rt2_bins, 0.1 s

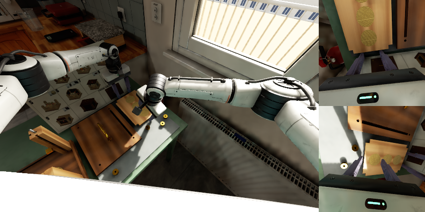R 473 109 43, 22 26 -94, 61 71 34, 72. L 608 266 24, -2 -2 -100, -76 66 0, 61. Base. Head 6 53. Camera 144 8 542, 60 6 -80, 10 -99 0

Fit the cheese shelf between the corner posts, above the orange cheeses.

0 128 128 127 127 129 126 112 127 127 128 128 128 128 134 128 128 128 128 128
